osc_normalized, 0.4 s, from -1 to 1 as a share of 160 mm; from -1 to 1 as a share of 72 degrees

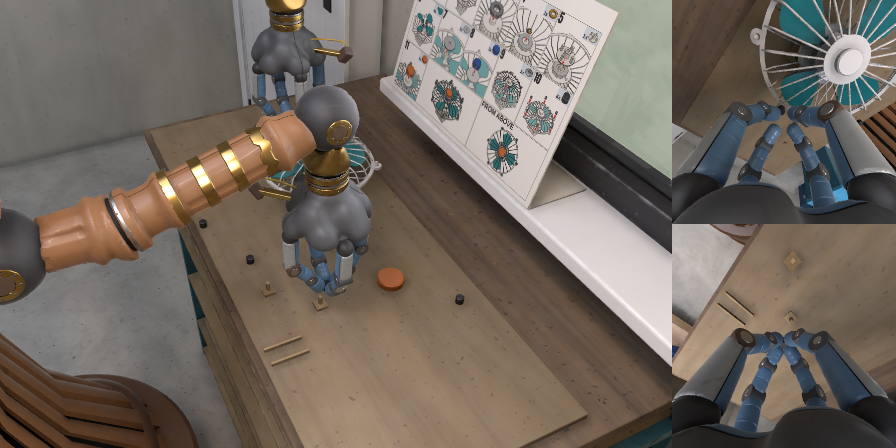R 526 -234 93, -1 -2 -100, 100 0 -1, 9, tips 0 -16 179, 15 0 180, 0 13 179, -14 0 180. L 625 146 146, -1 0 -100, -2 -100 0, 22, tips 0 21 178, 20 0 178, 0 -21 178, -20 0 178. Base. Camera 230 -881 819, 33 68 -65, 90 -43 0

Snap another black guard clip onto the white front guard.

[0.291, 0.434, 0.186, 0.000, 0.000, 0.000, 1.00, 0.000, 0.000, 0.000, 0.000, 0.000, 0.000, 0.000, 0.000, 0.000, 0.000, 0.000, 0.000, 0.029, 0.000, -0.022, 0.001, -0.001, 0.013, 0.76, 0.000, 0.000, 0.000, 0.000, 0.000, 0.000, 0.000, 0.000, 0.000, 0.000, 0.000, 0.000, 0.000, 0.000, 0.000]
